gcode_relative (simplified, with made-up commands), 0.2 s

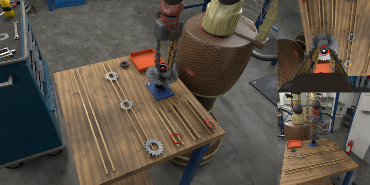R 439 -7 155, 0 0 -100, 93 -37 0, 40. Base. Camera 1000 391 668, -51 -48 -71, -71 71 3

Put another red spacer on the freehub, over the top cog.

G91 G1 X0.2 Y0.0 Z-3.5 A0.0 B0.0 C0.0 S34.6
